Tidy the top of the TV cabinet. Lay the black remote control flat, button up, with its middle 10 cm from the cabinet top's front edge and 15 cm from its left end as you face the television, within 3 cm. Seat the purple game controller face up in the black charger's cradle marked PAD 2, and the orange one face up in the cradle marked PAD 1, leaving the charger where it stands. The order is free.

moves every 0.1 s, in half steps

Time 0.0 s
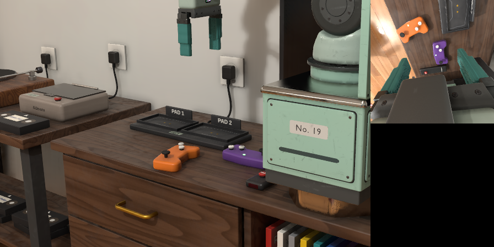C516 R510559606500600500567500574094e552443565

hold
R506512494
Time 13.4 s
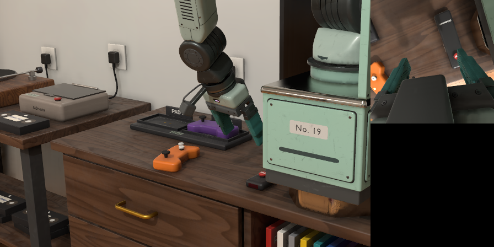C516 R532599563537588531564501423093e509475510

R523530436507468492500
R522534457506480494500
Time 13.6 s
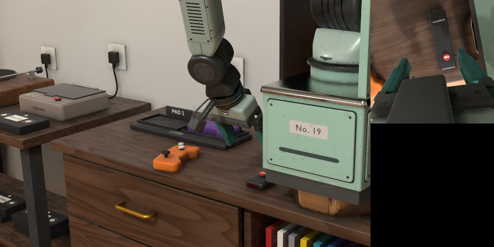C516 R535603557536586538572501430093e511479499

R518530478502488496500
R510518490
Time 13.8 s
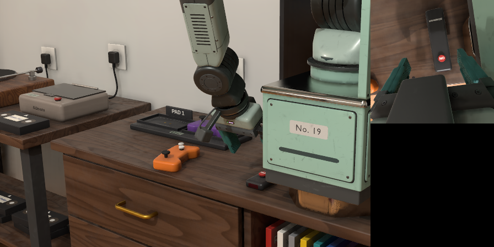C516 R536605555535585540574500433093e511483495

hold
R500500500500500500500
hold
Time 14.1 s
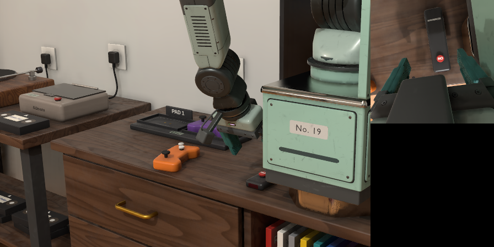C516 R537606555535585539574500433093e511483495

hold
hold
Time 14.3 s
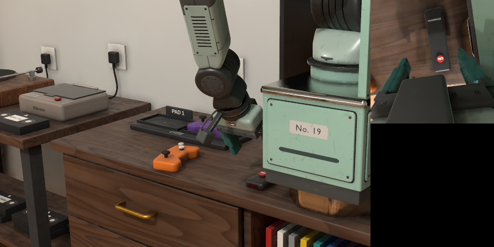C516 R537606555535585540574500433093e511483495

Re496494514
Re495490519
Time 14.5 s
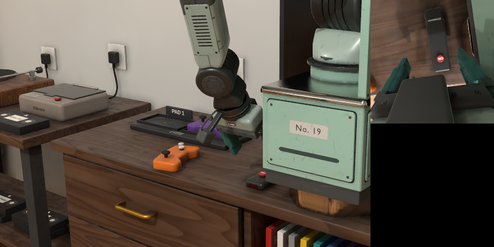C516 R537606555535585540574500433093e510483496

R500500500500500500490
R504516500e485510513
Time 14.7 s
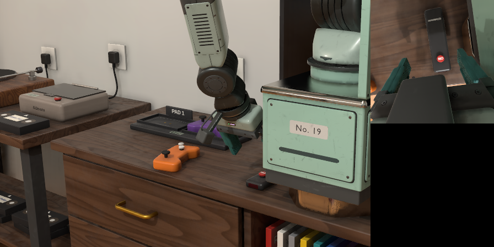C516 R537606555535585540574500433092e510482497

R512534497
R517540502500502500500
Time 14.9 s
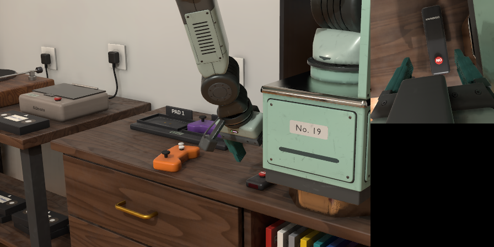C516 R538610555535585540574500433083e507486499

R516536507
R512530509
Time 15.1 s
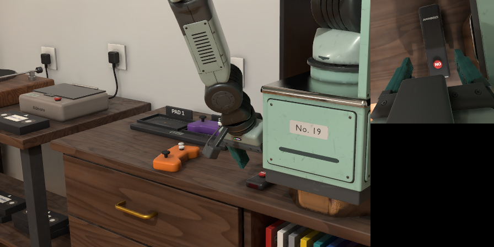C516 R540614556536585539574500432083e504490500

R509522508
R508520509
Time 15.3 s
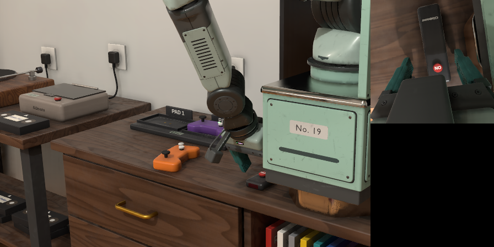C516 R541616557536585539574500432083e502493502

R505518509
R504512507
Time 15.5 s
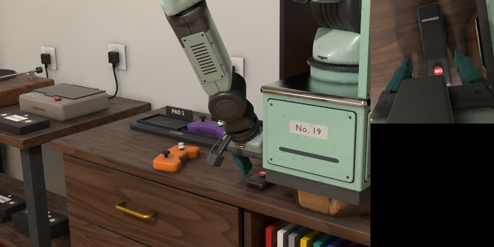C516 R541618558536585539574500432083e500496503

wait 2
R500500500500500500460
R500500500500500500460
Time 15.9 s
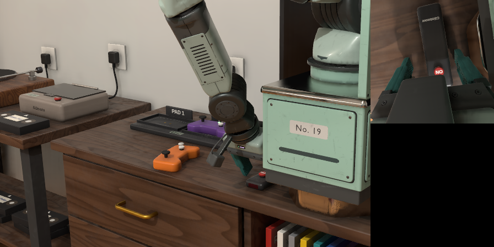C516 R542619558536585539574500432083e499496504

R500500500500500500460
hold
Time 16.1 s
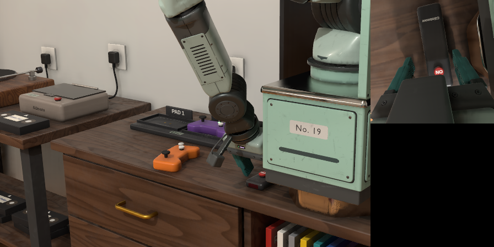C516 R542619558536585539574500432069e499496504

R500500500500500500460
R500500500500500500460
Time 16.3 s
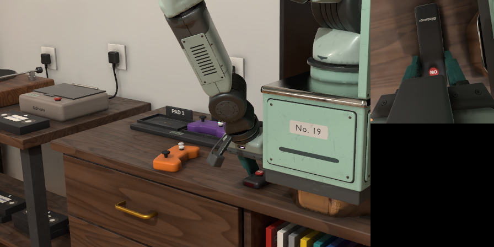C516 R542619558536585539574500432046e499496504

R500500500500500500490
R500500500500500500490
R500500500500500500490
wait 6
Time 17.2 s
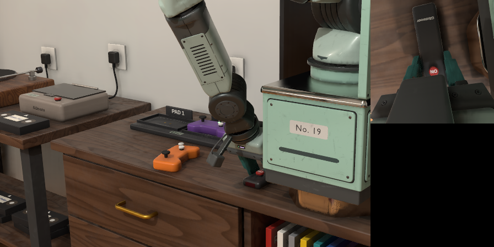C516 R542619558536585539574500432045e499496504

R497482499
R493462500
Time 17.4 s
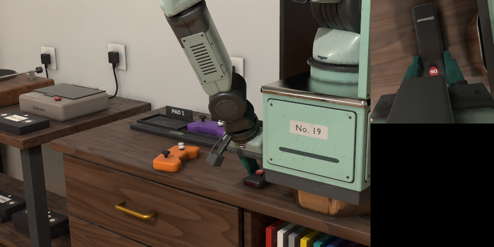C516 R541617558536585539574500432045e500495504

R486450504
R482446508
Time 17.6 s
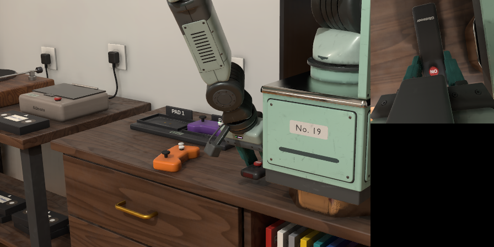C516 R540612558536585539574500432045e503489503

R481450511
R487464510e519462505
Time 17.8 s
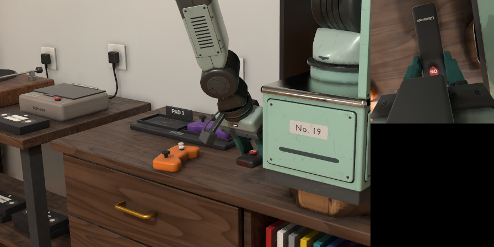C516 R538606559535585539574500432045e506483503

R494480506e510480506
Re503496501
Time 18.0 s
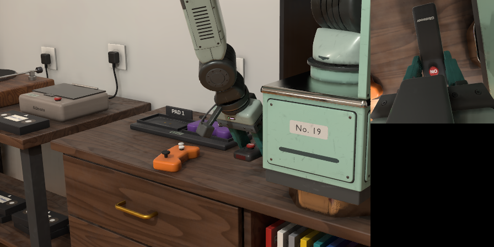C516 R537604560536585539574500432045e508480504

R500500500
hold
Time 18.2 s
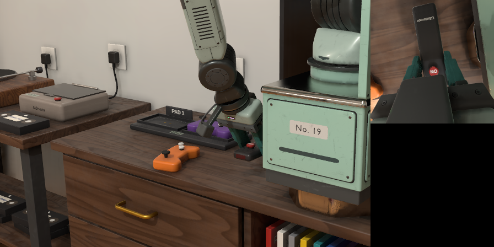C516 R537604560536585539574500432045e508480504

R497498502
R484492516500496500500
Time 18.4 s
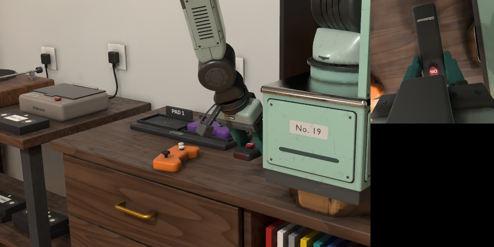C516 R536604561536585539574500433045e508480504

R468488532500490500500
R450482545500482500500
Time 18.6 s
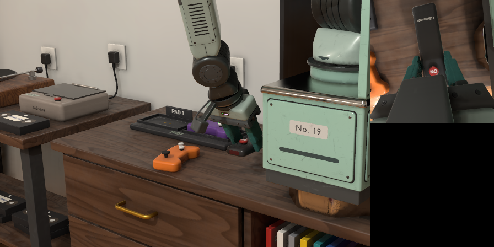C516 R532602565534585541577500436045e508479505

R436480558500474500500
R423484575500464500500
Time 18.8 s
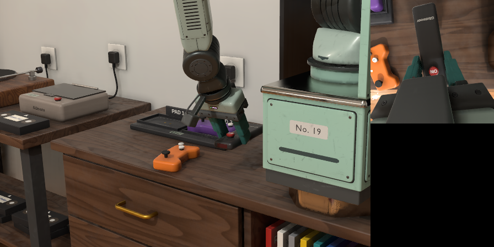C516 R525600572529585544584500445045e508478507

R416492586502456499500
R415496588503452501500
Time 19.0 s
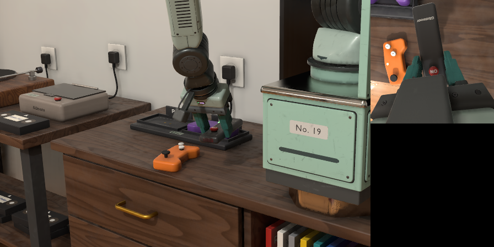C516 R515599581521585548592500460045e506479511

R416500586501450502500
R416500586501446502500
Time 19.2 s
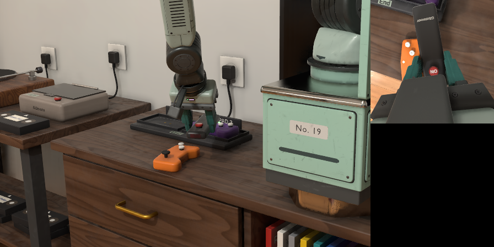C516 R506599590511585552598500478045e503480515

R414498587500444500500
R417498580500446500500
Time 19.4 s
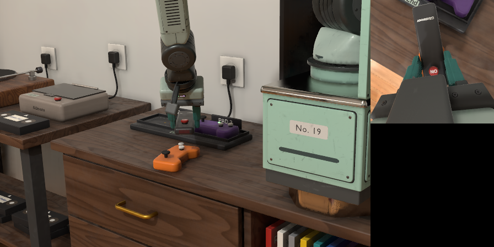C516 R497599599501585553600500499045e501481522

R418500578501444502500
R415502577501444502500
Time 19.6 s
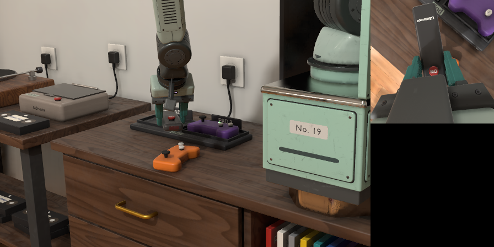C516 R488599607490585552598500519045e500482529

R411504577500444500500e491512584
R411504577500446500500
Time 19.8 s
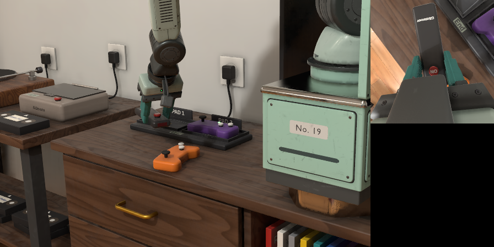C516 R479600615480585549592499539045e499483539

R414506575501450502500
R411508577499452503500
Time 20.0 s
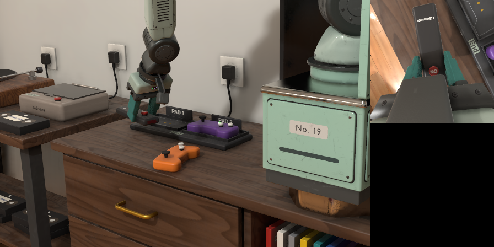C516 R467601626469585543581500559045e500485556

R414514571498456501500
R434536554500466500500e508542590
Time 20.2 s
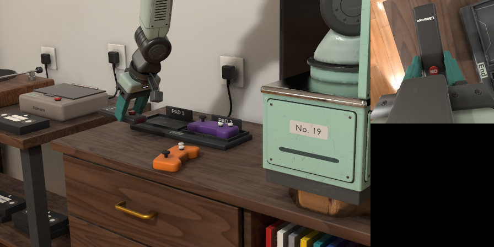C516 R460602631465585539574500567045e501485563

R454562540501474502500e489568557
R476568518499484503500e480570525
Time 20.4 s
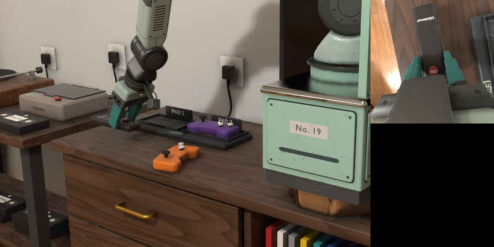C516 R456610635462585536568500573045e501492570

R488558507e482558508
R494540501e485540497
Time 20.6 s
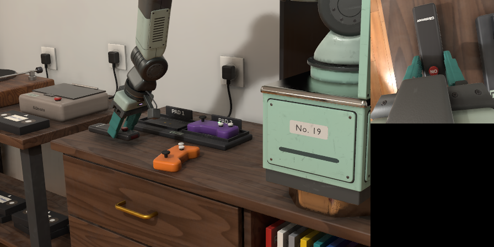C516 R456616635461585535567500574045e499498571

R497526499
R502518499
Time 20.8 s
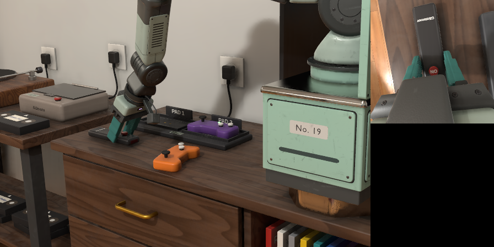C516 R455618635461585535567500574045e498501571

R502514499
hold
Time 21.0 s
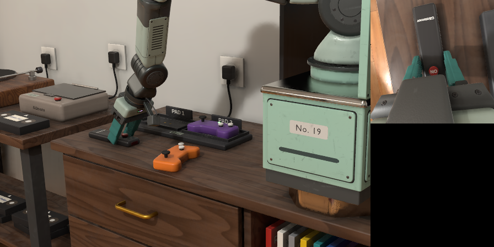C516 R456619635461585536567500574045e497503571

hold
R500500500500500500500
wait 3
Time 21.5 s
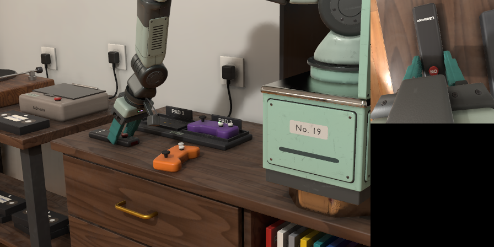C516 R456619635461585536567500574045e497503571

R500500500500500500529
hold
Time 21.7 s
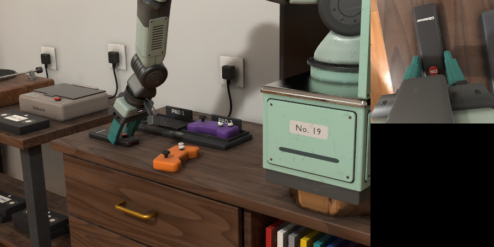C516 R456619635461585536567500574054e497502571

hold
hold
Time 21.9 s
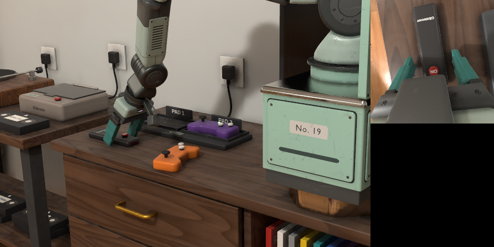C516 R456619635461585536567500574074e497503571

hold
hold
R502484499
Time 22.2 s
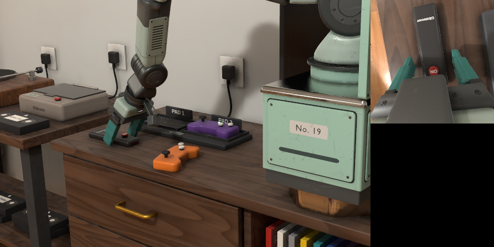C516 R456618635461585536567500574074e497503571

R503464498
R503440498499506498500
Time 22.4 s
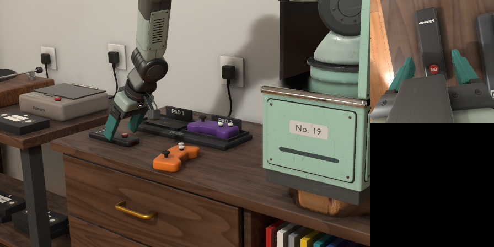C516 R456614635461585536568500574074e498499571

R509428492495514496500
R528436468488530491500
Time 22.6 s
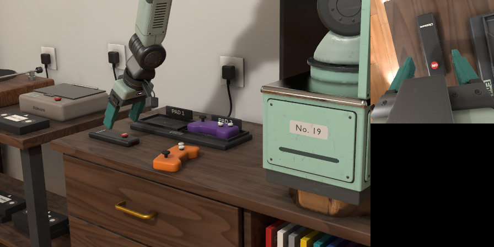C516 R458605634465586537573500568074e502491573

R549456441483544487520
R559476434480552486500
